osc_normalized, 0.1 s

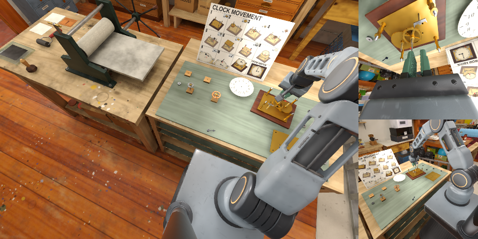R 578 -93 140, 20 -6 -98, 31 95 0, 13. Base. Camera -3 190 729, 40 17 -90, 39 -92 0

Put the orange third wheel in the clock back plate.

[-0.003, 0.154, -0.008, 0.007, 0.030, 0.075, 0.54, 0.000, 0.000, 0.000]
